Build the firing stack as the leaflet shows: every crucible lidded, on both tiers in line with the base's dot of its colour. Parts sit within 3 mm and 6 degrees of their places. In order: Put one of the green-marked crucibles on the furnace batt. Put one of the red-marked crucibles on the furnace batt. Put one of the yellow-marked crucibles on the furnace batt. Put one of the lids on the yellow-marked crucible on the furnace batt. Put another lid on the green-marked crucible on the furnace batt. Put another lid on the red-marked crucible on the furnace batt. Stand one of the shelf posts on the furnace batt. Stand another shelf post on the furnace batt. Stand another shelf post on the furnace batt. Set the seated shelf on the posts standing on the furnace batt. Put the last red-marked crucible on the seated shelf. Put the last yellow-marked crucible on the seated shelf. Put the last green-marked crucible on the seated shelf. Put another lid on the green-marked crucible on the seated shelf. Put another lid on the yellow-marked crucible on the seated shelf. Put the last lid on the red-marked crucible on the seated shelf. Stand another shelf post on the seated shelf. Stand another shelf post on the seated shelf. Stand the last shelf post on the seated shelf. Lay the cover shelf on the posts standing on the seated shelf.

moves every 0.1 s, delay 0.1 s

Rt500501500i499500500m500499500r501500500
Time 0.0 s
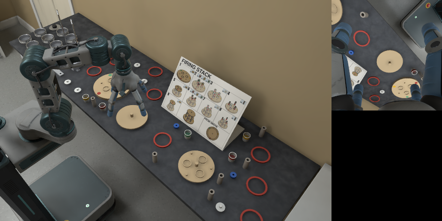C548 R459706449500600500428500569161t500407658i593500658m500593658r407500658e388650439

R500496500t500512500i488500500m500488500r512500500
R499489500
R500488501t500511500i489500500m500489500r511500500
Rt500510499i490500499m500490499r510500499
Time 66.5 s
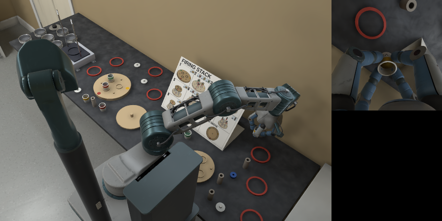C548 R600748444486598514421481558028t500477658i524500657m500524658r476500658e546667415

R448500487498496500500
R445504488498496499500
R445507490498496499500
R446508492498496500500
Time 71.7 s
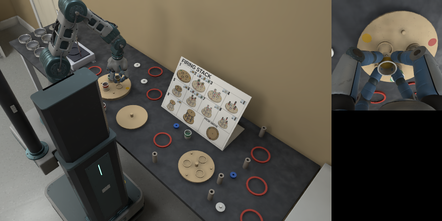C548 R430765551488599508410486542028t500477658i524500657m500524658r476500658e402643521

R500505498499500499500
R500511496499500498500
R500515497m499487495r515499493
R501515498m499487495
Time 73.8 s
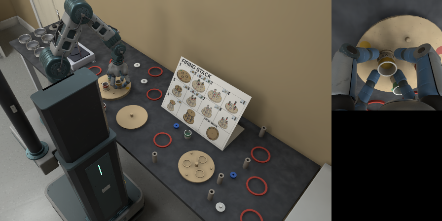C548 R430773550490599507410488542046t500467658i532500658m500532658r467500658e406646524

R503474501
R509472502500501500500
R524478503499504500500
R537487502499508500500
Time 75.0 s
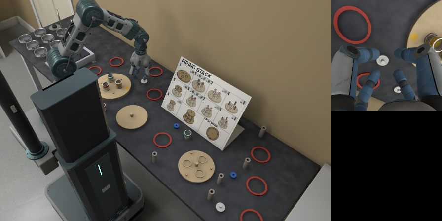C548 R464760554494600505438493578045t500468658i532500658m500532658r467500658e419650523

R539502502499518499500
R539501502498518499500
R539501503498519499500
R539501505499519498500
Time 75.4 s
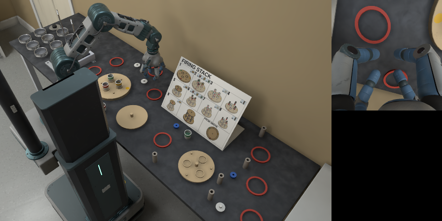C548 R481760555497600503461496592045t500468658i532500658m500532658r467500658e430656524

R540502504499518498500
R541503502498518499500
R544506502498516499500
R545509503499512499500
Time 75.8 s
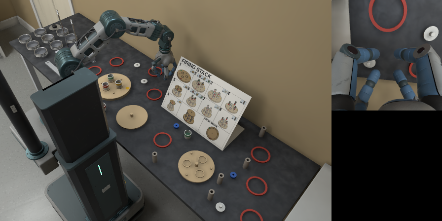C548 R498761556499600501488499599045t500468658i532500658m500532658r467500658e441666525

R534513502500506499500
R520515501501502499500
R508510501
hold
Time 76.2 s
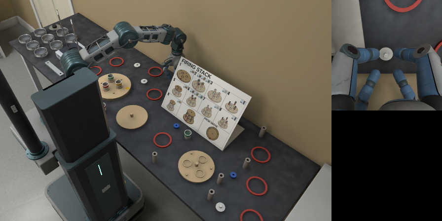C548 R513766557499600499499501600045t500468658i532500658m500532658r467500658e452679525

hold
hold
R500505501
R500513502
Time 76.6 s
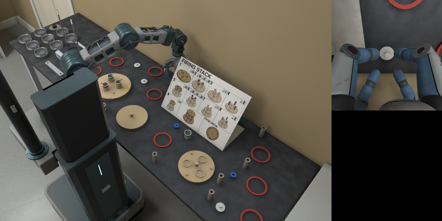C548 R513767557500600500499500600045t500468658i532500658m500532658r467500658e453679525

R500522502
R501526501
R500522499
R499515499
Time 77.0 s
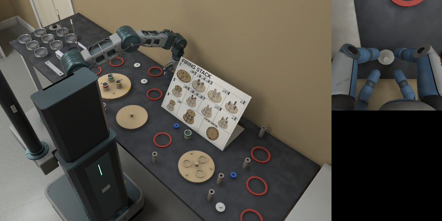C548 R513775558500600500499500600045t500468658i532500658m500532658r467500658e454684526

R499507500
hold
hold
hold
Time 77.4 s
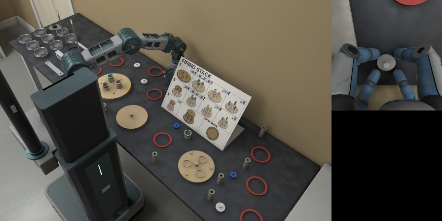C548 R513779557500600500499500600045t500468658i532500658m500532658r467500658e455686526

Rt500512500i487500500m500488500r512500500
hold
Rt500513500i487500500m500487500r513500500
Rt500506500m500488500r512500500
Rt500499499i500500499m500494499r499500499
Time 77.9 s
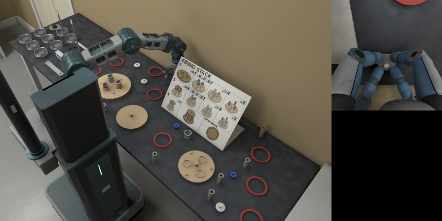C548 R513779557500600500499500600024t500479658i521500658m500522658r477500658e455686526

hold
Rt500506498i493500497m500493496r507500496
Rt500511496i485500494m500489494r515500494
Rt500514495i482500492m500486492r518500492
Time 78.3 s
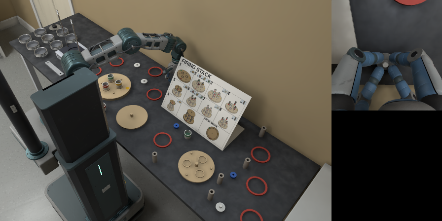C548 R513779557500600500499500600018t500480658i518500657m500517657r479500657e455686526

Ri483500491m500484491r519500491
R500500500t500514494
R500498500
R500494500t500512495i485500493m500486493r517500493
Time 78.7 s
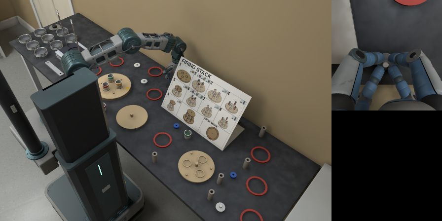C548 R513779557500600500499500600018t500480658i518500657m500517657r480500658e455686526

R500490500t500510495i488500494m500488494r514500494
R495485500
R488479499
R475477499
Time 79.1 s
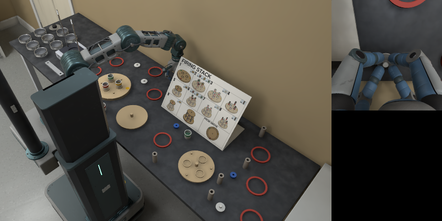C548 R512774557500600500499500600018t500480658i518500657m500517657r480500658e454683526

R462479498t500511495i487500494r515500493
R452484498t500512495i485500493m500486493r517500492
R447489497t500513494i483500492m500484492r519500491
R445492496t500514493i483500491m500483491r519500490
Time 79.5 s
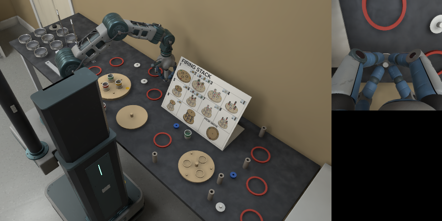C548 R495766556500600501499499600018t500480658i517500657m500517657r480500658e441668527

R446492496
R446492496
R446493496
R446494496
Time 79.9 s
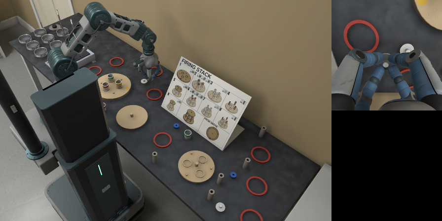C548 R472763555500600501499499600018t500481658i517500658m500518657r480500658e424655526

R446493496
R445493495499501500500
R444493494
R447495494
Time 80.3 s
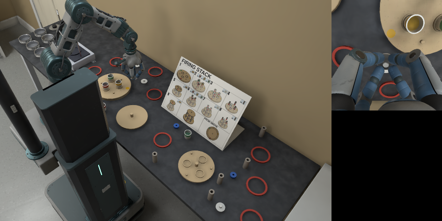C548 R449760553501600500500500600018t500481658i517500658m500518658r480500658e407646524

R454499495t500512494i484500492m500485492r518500491
R466505496t500511495i486500493m500486493r516500492
R480510498t500510495i488500494m500488494r514500493
R491509499
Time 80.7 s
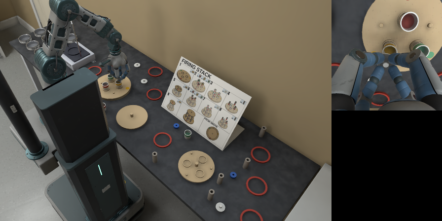C548 R432761551501600500500500600018t500481658i517500658m500518658r480500658e393642522

R497505500
R499501500
hold
hold
R498503500
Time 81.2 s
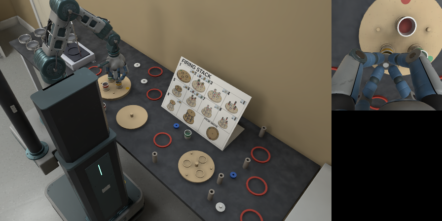C548 R430763551501600500500500600018t500481658i517500658m500518658r480500658e393642523

R496506500
R497508500
R499507500
R500505500
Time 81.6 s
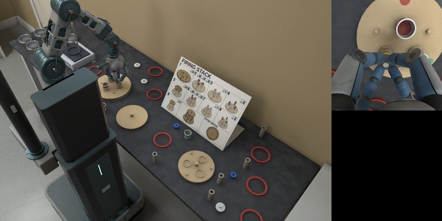C548 R429765551501600500500500600018t500481658i517500658m500518658r480500658e394643523

hold
hold
hold
Rt500508496i490500495m500490495r512500494
Rt500500498i500500498m500500498r503500497
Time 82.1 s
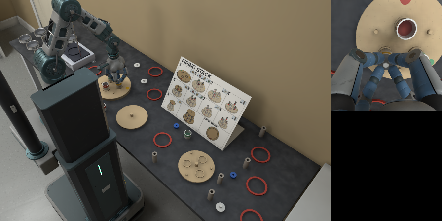C548 R429766551501600500500500600018t500481658i517500658m500518658r480500658e394644524

Rt500491500i511500500m500510500r492500499
Rt500487500i514500500m500514500r488500500
Ri514500501m500514501
Ri508500500m500508500
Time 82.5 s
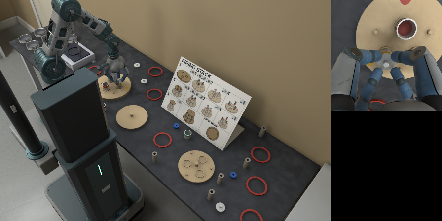C548 R429766551501600500500500600036t500471658i527500657m500527657r473500657e394644524

hold
Rm500501500
R500496499
R500488499
R501481502
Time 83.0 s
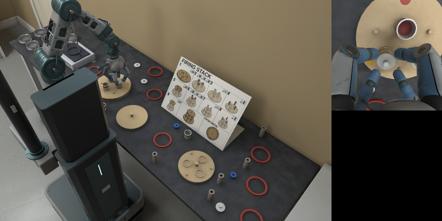C548 R429766551501600500500500600045t500468658i532500657m500532657r468500658e394643524

R502477507
R507480517
R513488530
R518498540500500501500
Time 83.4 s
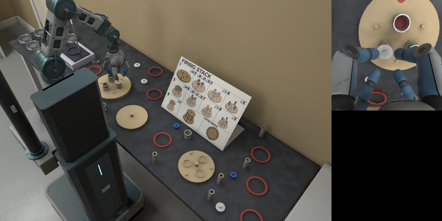C548 R430757554501600500500500600046t500468658i532500657m500532657r468500658e391641522

R521505547
R522507549
R520507549e518527529
R519507549
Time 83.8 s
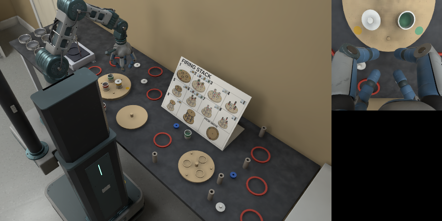C548 R438757570500600499500501600046t500468658i532500657m500532657r468500658e399648532

R520507548
R521508546
R519511544
R515513535
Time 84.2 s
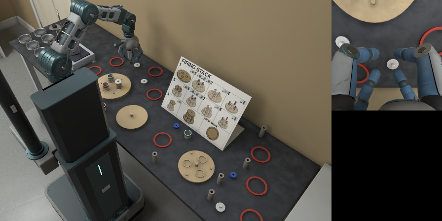C548 R447761593500600499500501600046t500468658i532500657m500532657r468500658e407661545

R511516521
R506513509
hold
hold
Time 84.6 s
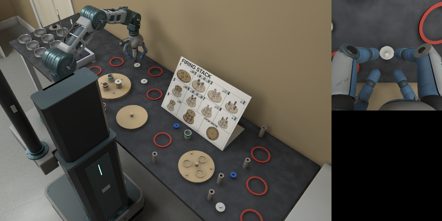C548 R452766603500600499500501600046t500468658i532500657m500532657r468500658e413672551

hold
R501500500
R501504500
R501510500500499500500
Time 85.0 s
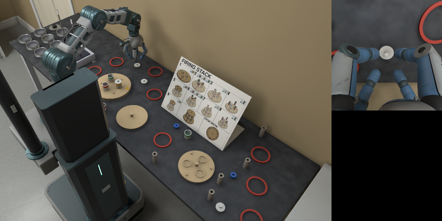C548 R452767603500600500500500600046t500468658i532500657m500532657r468500658e413671551

R501518500
R501525500
R501525501
R500519500
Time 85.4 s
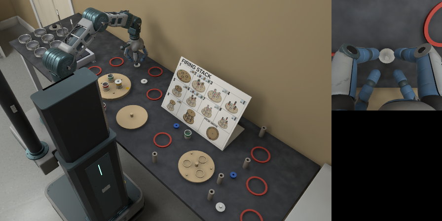C548 R452774603500600500499500600046t500468658i532500657m500532657r468500658e414675552

R500511500
hold
R500501500
hold
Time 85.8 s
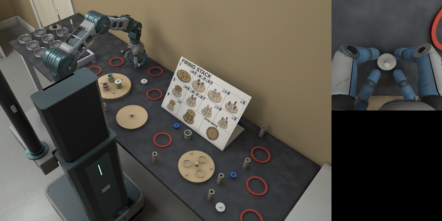C548 R452780604500600500499500600046t500468658i532500657m500532657r468500658e415679553

hold
R499499499
R498499499
R498500499
hold
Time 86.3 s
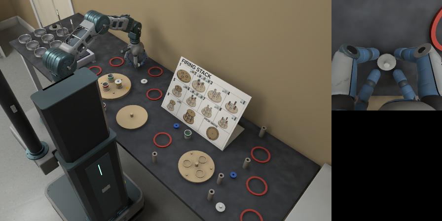C548 R452779603500600500499500600046t500468658i532500657m500532657r468500658e415678553

hold
hold
Rt500512500i489500500m500488500r513500499
hold
Rt500512500i489500500m500488500r513500500
